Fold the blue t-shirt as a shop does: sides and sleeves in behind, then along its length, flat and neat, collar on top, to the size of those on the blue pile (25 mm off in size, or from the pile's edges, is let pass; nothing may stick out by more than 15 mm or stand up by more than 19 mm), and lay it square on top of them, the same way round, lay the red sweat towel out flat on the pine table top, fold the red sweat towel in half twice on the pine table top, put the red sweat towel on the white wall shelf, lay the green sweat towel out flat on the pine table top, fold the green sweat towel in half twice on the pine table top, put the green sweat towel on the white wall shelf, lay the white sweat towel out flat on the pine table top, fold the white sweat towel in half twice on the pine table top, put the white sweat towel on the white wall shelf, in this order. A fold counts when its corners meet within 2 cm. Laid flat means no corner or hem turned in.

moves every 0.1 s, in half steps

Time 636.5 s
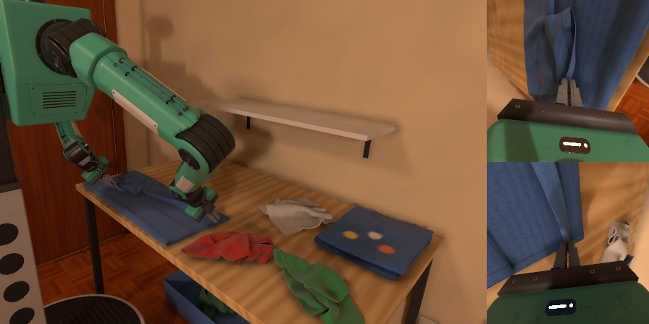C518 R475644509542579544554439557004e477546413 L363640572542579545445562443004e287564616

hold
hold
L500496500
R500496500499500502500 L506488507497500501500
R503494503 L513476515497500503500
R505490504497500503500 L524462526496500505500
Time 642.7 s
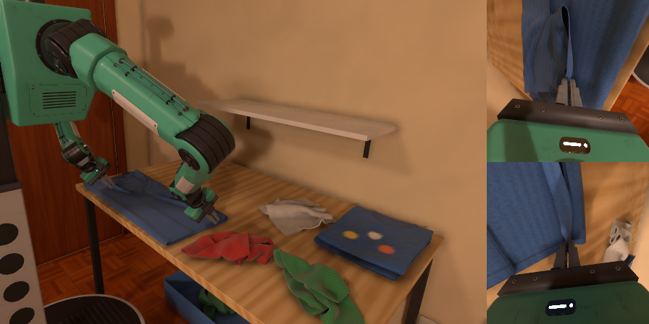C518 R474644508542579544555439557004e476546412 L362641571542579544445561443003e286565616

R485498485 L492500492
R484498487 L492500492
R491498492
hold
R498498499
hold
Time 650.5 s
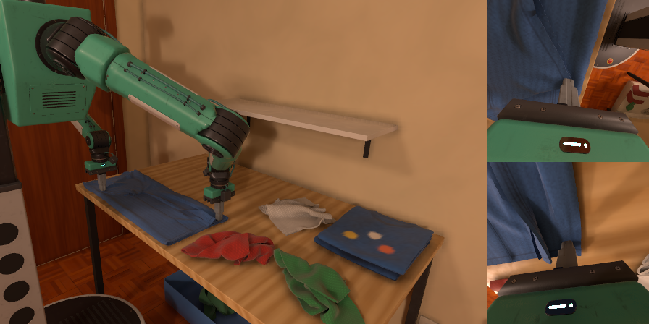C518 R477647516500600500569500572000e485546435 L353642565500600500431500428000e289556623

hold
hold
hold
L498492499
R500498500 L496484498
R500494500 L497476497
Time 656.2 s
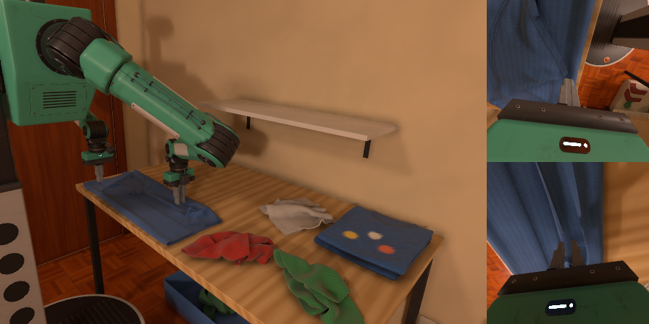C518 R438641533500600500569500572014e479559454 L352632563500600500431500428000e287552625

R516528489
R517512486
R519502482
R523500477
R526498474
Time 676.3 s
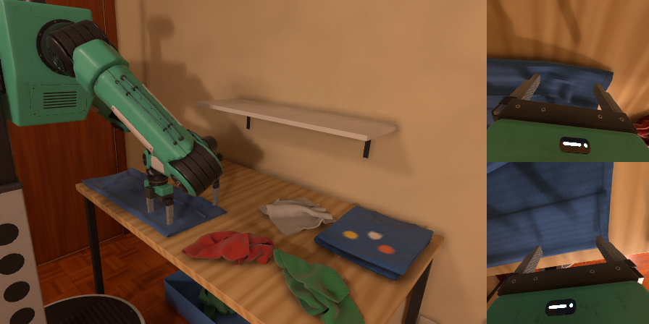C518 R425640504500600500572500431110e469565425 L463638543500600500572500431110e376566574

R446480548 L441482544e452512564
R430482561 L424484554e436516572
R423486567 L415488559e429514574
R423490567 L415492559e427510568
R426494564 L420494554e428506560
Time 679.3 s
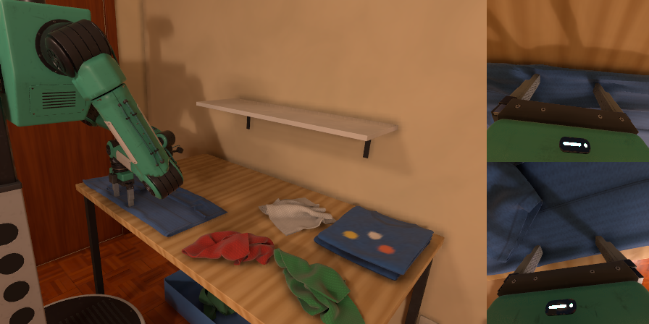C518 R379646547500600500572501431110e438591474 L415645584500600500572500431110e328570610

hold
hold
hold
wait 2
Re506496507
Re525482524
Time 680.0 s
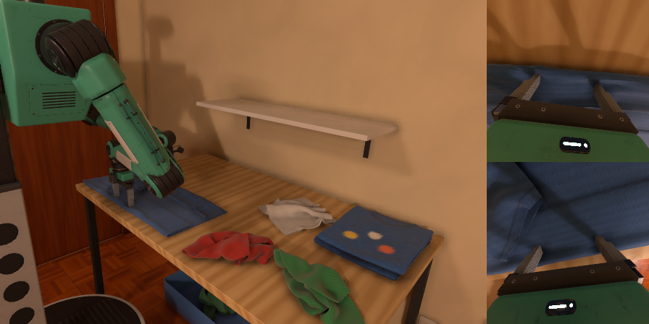C518 R379646546500600501572501431110e439591475 L416645585500600500572500431110e328570610

R501508498e541468540
Re546460549
Re543456551
Re540452554
R500508500e536450557
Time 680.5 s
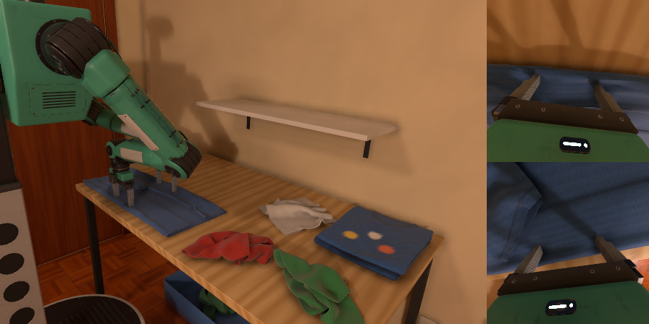C518 R379646546500600500573501431110e450580487 L416645585500600500572500431110e328570610

Re530450557
R501504498e524454550 L501500503
R501496498e514472528 L501492503
R501486498e508486512 L500482500
R498474499 L498472499
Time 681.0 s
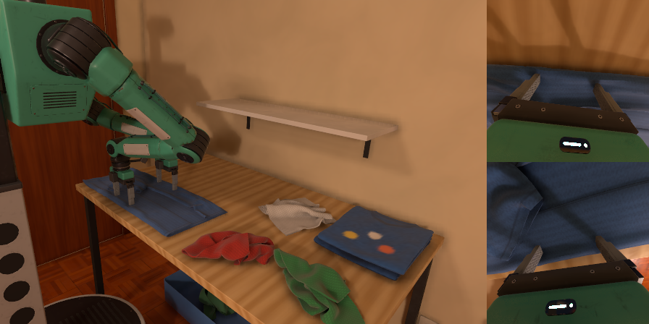C518 R379644547500600500572500431110e456571497 L416643585500600500572500431110e328570611

R493466501 L496468500
R489468506 L489472504e495484515
R480474515 L476476516
R459478534 L456478531
R436480551e447502556 L432480545
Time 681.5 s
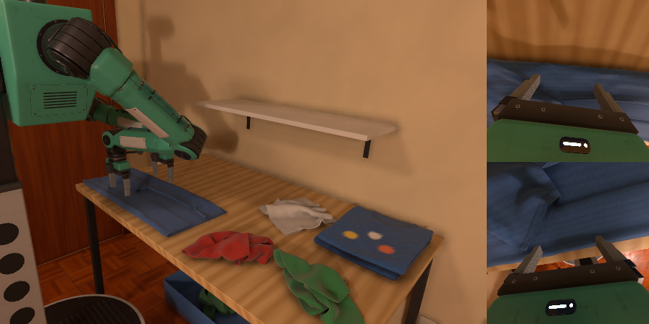C518 R372637552500600499573500431110e453570502 L409636590500600500572500431110e323566616

R422482560e432500566 L415484555
R420486563e424500563 L412488556
R423494562e422502553 L418494554499500502500
R428500560502500501500e422500549 L420500553
R425506561e414498548 L415504555
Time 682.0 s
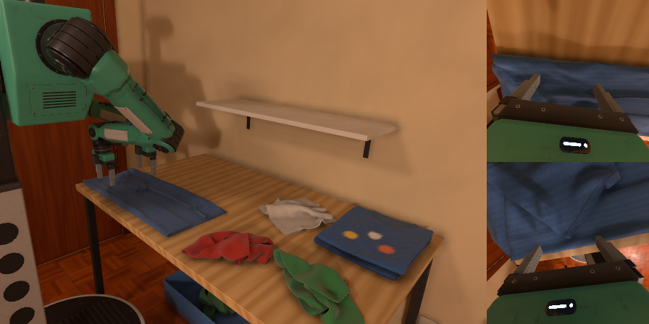C518 R351635570500600499572499431110e432570519 L386634606500600500572500431110e300558623

R425512561e414490548 L416510553
R447510540e443484536 L426512544
R481502514 L446512533
L474506515
hold
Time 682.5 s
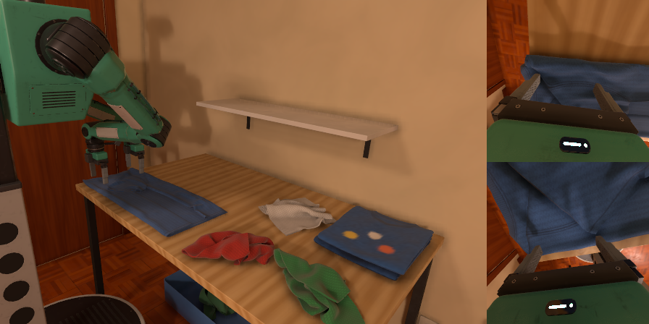C518 R342637577500600500572500431110e420568526 L372637615500600500572500431110e284552624

hold
R498500499
R498500499
hold
hold
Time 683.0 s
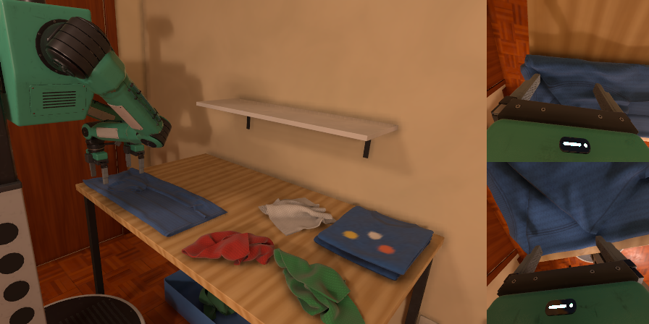C518 R342637577500600500572500431110e420568526 L372637615500600500572500431110e284552624

R502498495 L503496497
hold
L502498496
hold
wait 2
R502498495 L502498495 B500501500
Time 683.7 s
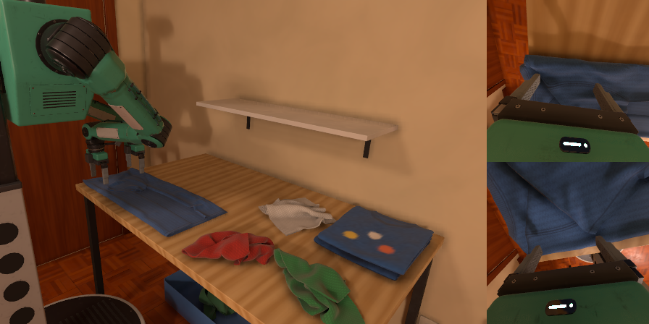C518 R342637577500600500572500431110e420568526 L372637615500600500572500431110e285552624

R506498492 L506498492 B500504500
R509498489 L509498489 B500507500
R513498486 L510498487 B500509500
R516498483 L513498484 B501511501
R520498480 L519498478 B501513501
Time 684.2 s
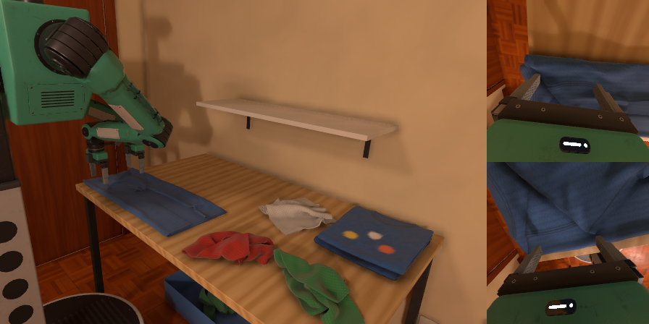C518 R343637577500600500573500431110e421569527 L372637615500600500572500431110e284554627

R519498478 L521498477 B501514500
R521500477 L521498477 B500514500
R519498478 L520498478 B500514500
R519498478e524498491 L519498478 B500514500
R517498481e520496494 L517498481 B501513500
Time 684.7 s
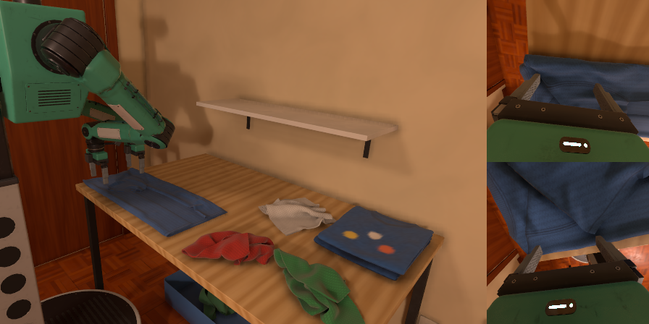C518 R342637577500600500573500431110e422569529 L372637615500600500572500431110e284557631

R516500483e518498493 L516498483 B501511501
R513500486 L513498486 B500509500
R509498489 L507498488 B500506500
R506498492 L504496491 B500503500
R502498495 L502498495
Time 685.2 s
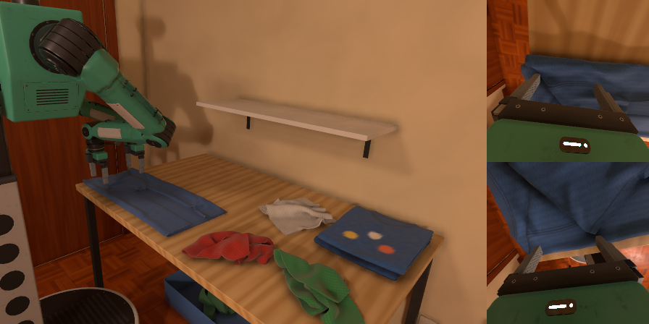C518 R342637577500600500573500431110e423569530 L372637615500600500573500431110e284559633

hold
hold
hold
R492502503 L498500499
R485506509 L498502499
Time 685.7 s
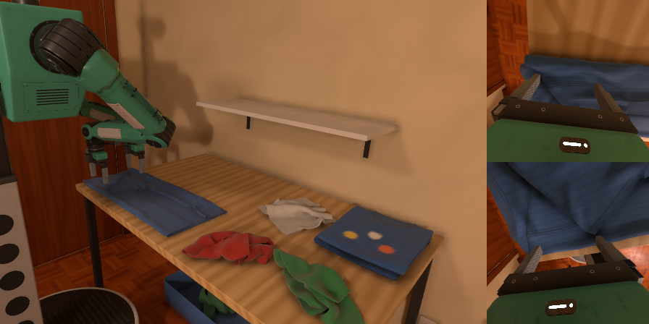C518 R342637577500600500573500431110e422569530 L372637615500600500572500431110e284559633

R480512515 L496506500
R479516517 L496512500
R484518511 L496514500
R495520502 L499516497
R498522499 L499518497
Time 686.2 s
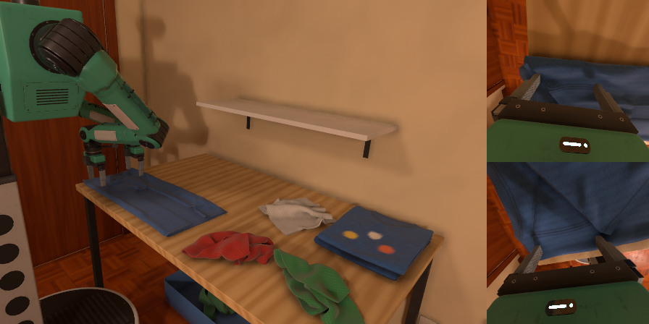C518 R338642581500600500573500431110e416571532 L371641616500600500572500431110e283560633

R501524498 L501520498
R501520498 L501518498
R499514497 L499514497
R499508497 L499508497
hold
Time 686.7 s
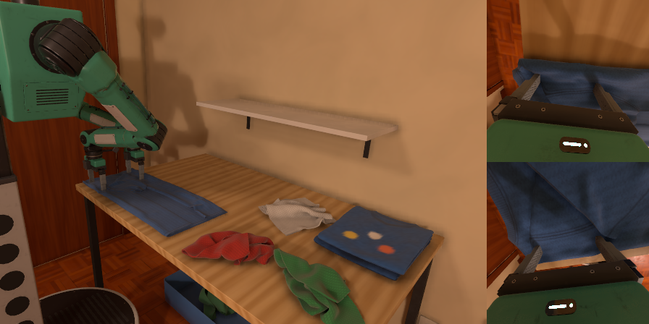C518 R338646581500600500573500431110e415572531 L371645616500600500573500431109e284561631

hold
hold
L502502501502502501500
L505502504502504501500
L508502508502504501500
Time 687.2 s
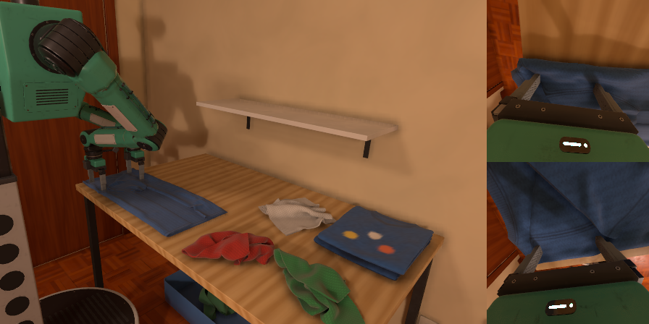C518 R338646581500600500573500431110e415572531 L372645616501600499571499430110e284561631

L512502512502504501500
L513502515502506501500
L513502515502506501500
L510502511502504501500
L507500509
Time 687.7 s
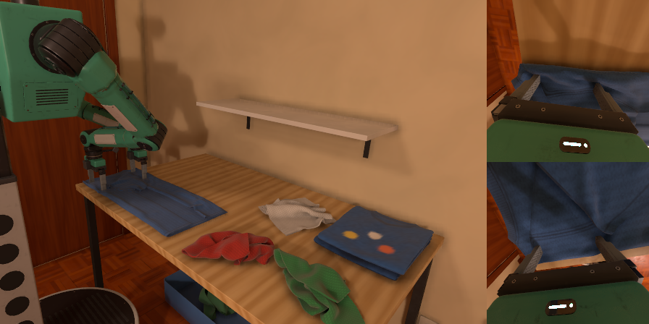C518 R338646581500600500573500431110e415572531 L375645619501600499568499426110e287561632

L504500506
L503502503502500501500
hold
hold
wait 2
R500506500 L498500504
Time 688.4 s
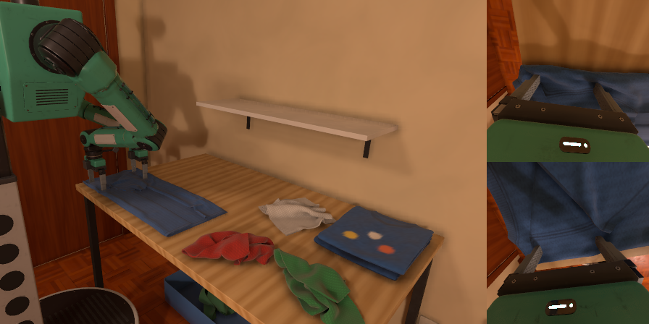C518 R338646581500600500573500431110e415572531 L375645620501600499567499426110e287561632

R497506503 L497500507
R494506508 L493502512
R493504512 L491500516
R493504512e486494511 L489500515
R491504511e485494513 L491500516
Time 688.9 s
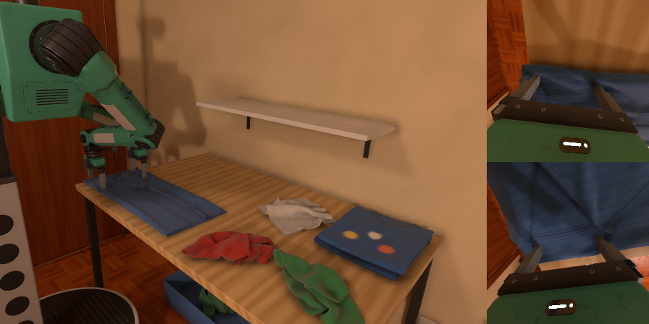C518 R336646584500600500573500431110e412572532 L373645623501600499567499426110e285560633

R492504514 L491500516
R493502512 L489500515
R493502510 L491500511
R493502506 L494500508
hold
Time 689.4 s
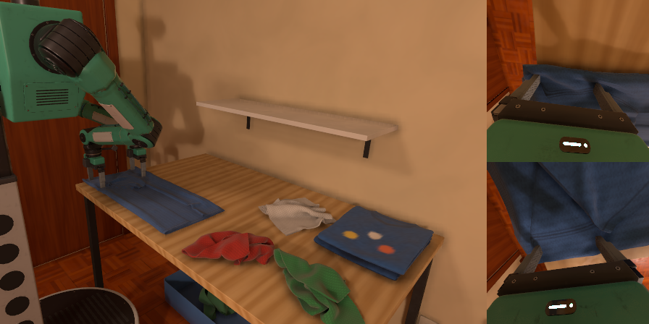C518 R334646587500600500573500431110e409571535 L371645626501600499567499426110e284559633

hold
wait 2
R501496498 L500492500
R502486496 L500484500
R502474496 L501472498502500501500
R502464496 L502462495e502484510
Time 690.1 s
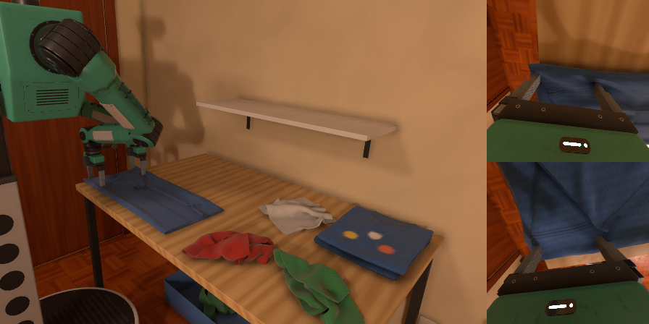C518 R334643587500600500573500431110e410570535 L371642626501600500567499426110e283558634

R502460495 L502460495e502482512
R502460495 L502462496
R502468496 L502468496
R501478498 L502478496
R499488497 L502488496
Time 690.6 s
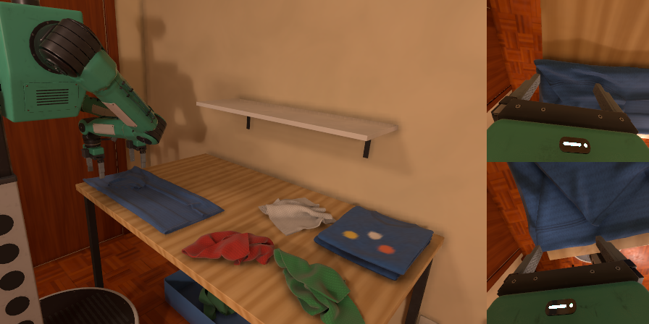C518 R335634587500600500573500431110e413568536 L372633625500600500567500426110e282554636

L501494498
hold
R501498498
hold
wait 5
B499497500
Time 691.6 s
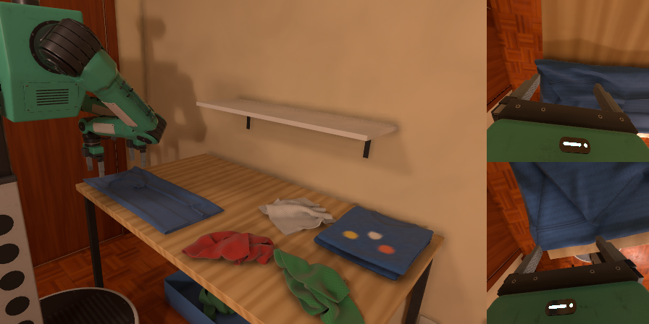C518 R335634587500600500573500431110e413568536 L372633626500600500567500426110e282554636

B497487500
B494473500
B491461500
B489451499
B488444499
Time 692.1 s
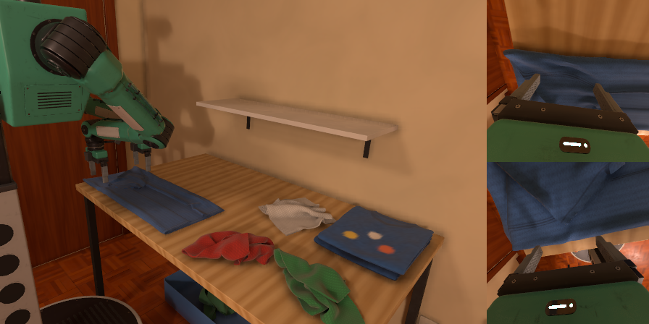C518 R346634570500600500572500431110e423568522 L383632609500600500567500426110e292554622

B487442499
B487443499
B488448499
B490457500
B493469500
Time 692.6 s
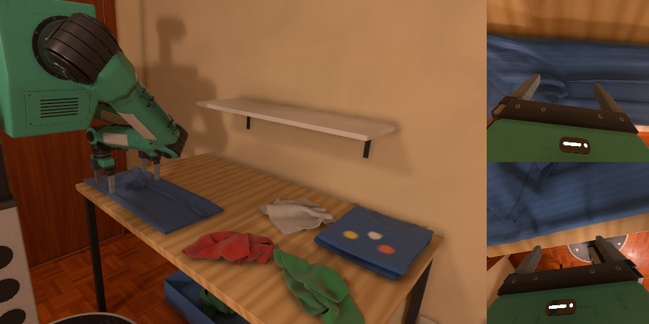C518 R362633546500600500572500431110e438568498 L399632585500600500567500426110e308554598

B496481499
hold
hold
hold
hold
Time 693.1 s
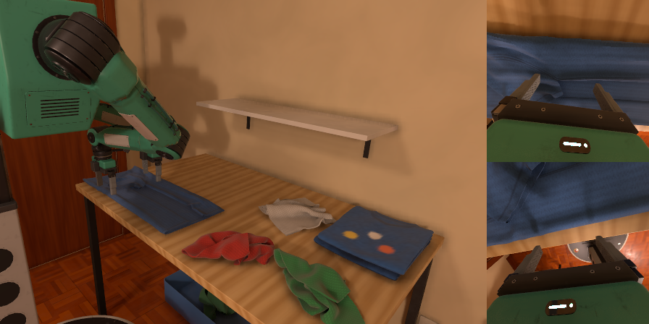C518 R363634545500600500572500431110e441568494 L400633584500600500567499426110e311554594

hold
hold
hold
hold
hold
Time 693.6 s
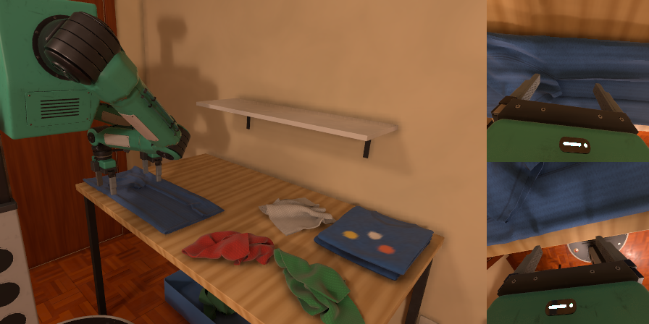C518 R363634544500600500572500431110e441568493 L401633583500600500567500426110e311554594

hold
R519496486502500501492 L522498490502500501492
R539496476 L545496482
R564496463502500501492 L571496472502498501492
R577494453501500503492e581496459 L585498465501496503492
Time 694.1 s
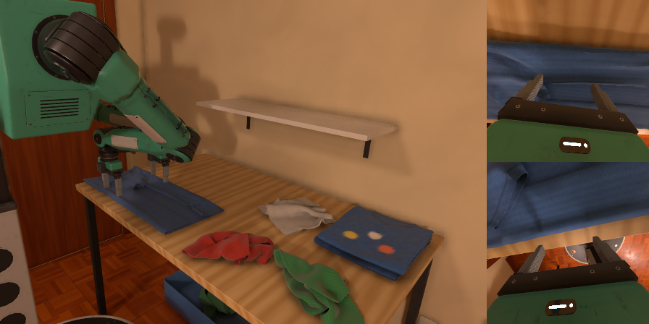C518 R373633539499600501572501431094e450568489 L412633579500600501568501426094e320557593

R581494450501500503492e584492454 L592498459501496503492
R581496448501500503492e581492448 L590496459504498502492
R580496447502500501492e579490443 L586496457504498502492
R576496446502500501492e574488441 L585498456504496502492
R576496446502500501492e571484437 L585496454502498501492
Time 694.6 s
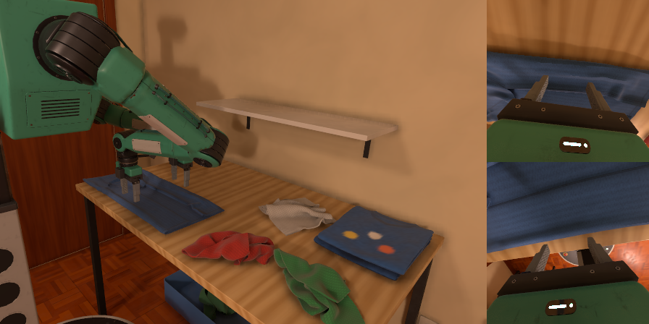C518 R395632525497600503572504431074e472566474 L436632568497600502570504429074e345563587

R574498445501500503492e568482434 L580498452502498501492
R572498444501500503492e563480430 L577498448504498502492
R571498442502500501492e561478426 L575496448504498502492
R570498439502500501492e555476424 L573496447502496501492
R568500438501500503492e552474420 L570498443502496501492
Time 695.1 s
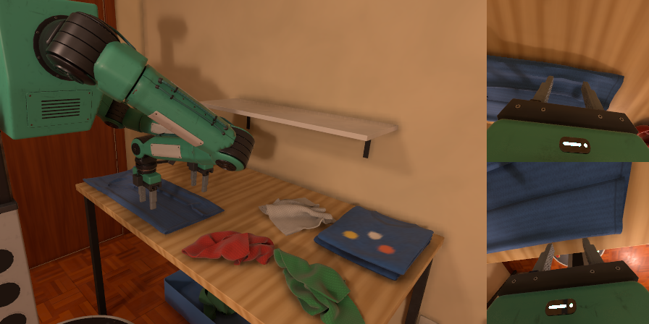C518 R415632509495600505572507431054e489560454 L457632554495600504572506431054e368564575

R566502439501500503492e547472418 L568500440504498502492
R564506438502500501492e542472414 L567506437504500502492
R565518437502500501492e534472412 L564516438504500502492
R561528439501500503492e529474414 L559526441504500502492
R548528451501500503494e519480432 L547526453503500499494
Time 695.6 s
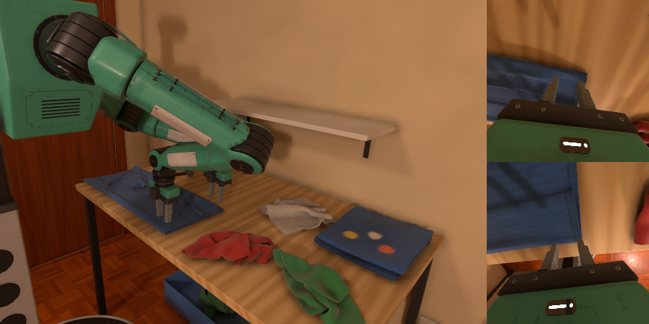C518 R433637493493600507572510431036e500553430 L475637537492599507572510431036e389562556

R533522464502500501500e511486450 L533520464503500499500
R516510483 L516510483
R502502496500500500500
hold
hold
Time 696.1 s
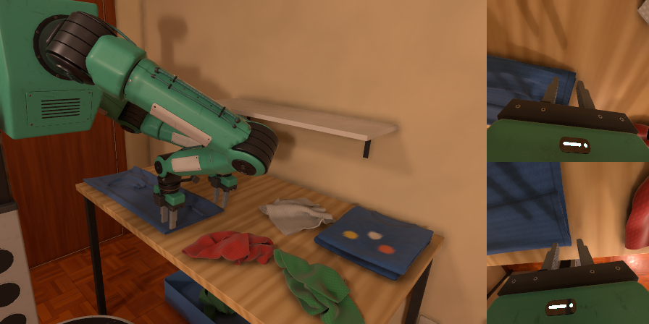C518 R436639490492599507572511431036e501551423 L478639534492599508572511431036e394561549

R498498499
hold
hold
hold
R495498502
hold
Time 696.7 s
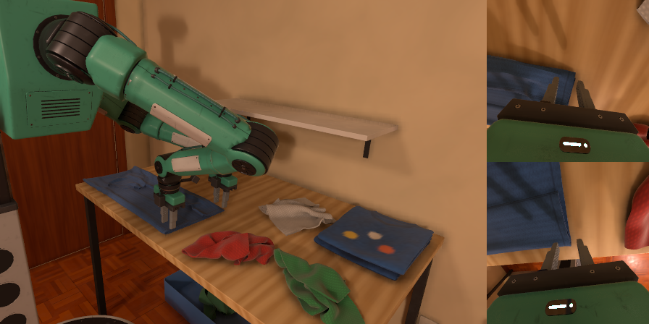C518 R436639490492599507572511431036e501551423 L479639534493599508572511431036e394561549

hold
hold
R496506500 L496502498
R493514501 L499508497
R491520500 L499516497
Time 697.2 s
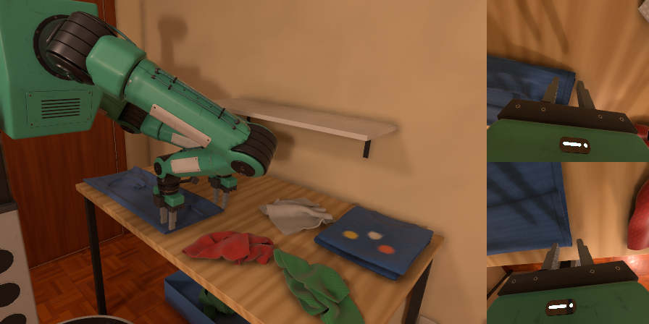C518 R435641490492599507572511431036e500552424 L479640534493599508572511431036e394562548

R494524499 L498518499
R496522500 L496518500
R496520500 L496518500
R497514501 L496514498
R497508501 L498508499
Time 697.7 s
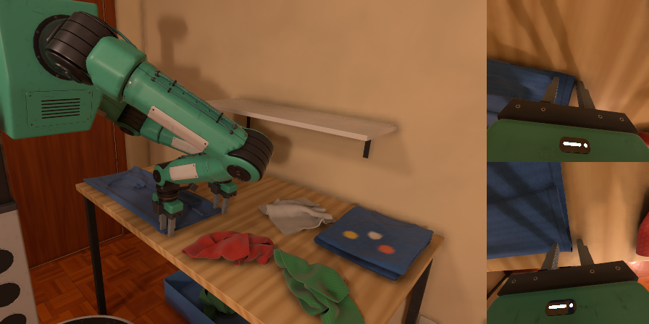C518 R434647490492599507572511431036e498555424 L479646534492599508572511431036e395563545

R498504499
hold
hold
R498504499500500500492 L498504499500500500492
hold
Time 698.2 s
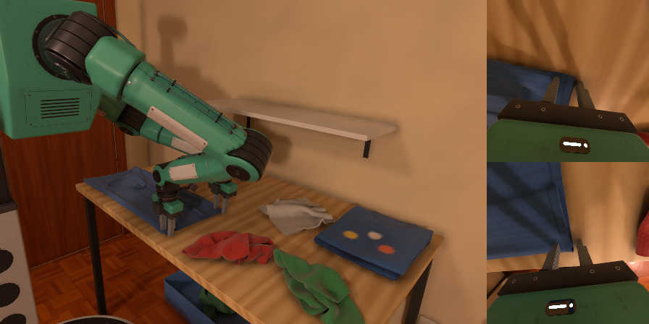C518 R435647490493599507572510431028e498555424 L479646534493599507572511431028e395563545

R497504501500500500492 L497502501500500500492
hold
R498502499500500500492 L497502501500500500492
hold
R501504498500502500494 L496502498500500500495
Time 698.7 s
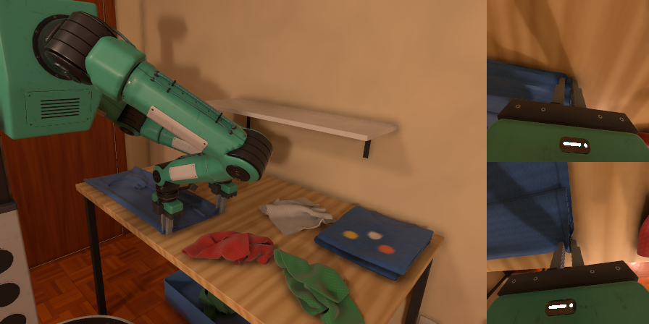C518 R434647490492599508572511432013e498556424 L479646534492599508572511431013e395563544

hold
R499504497498500499497 L498502499498500499497
hold
hold
hold
R499504497498500499497 L496504500501500498497
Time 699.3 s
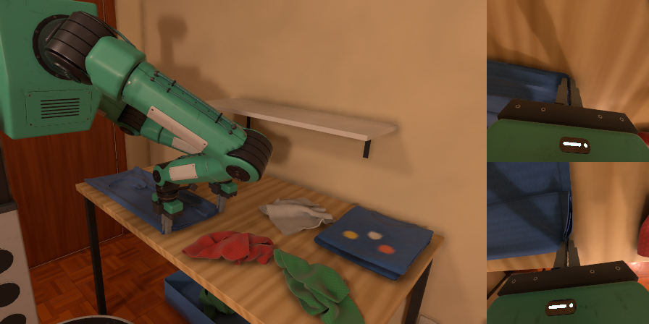C518 R434646490492599508572511431004e498556424 L479646534492599507572511431004e395562544

hold
hold
hold
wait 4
R496496500 L494494504
R492486503 L491484507
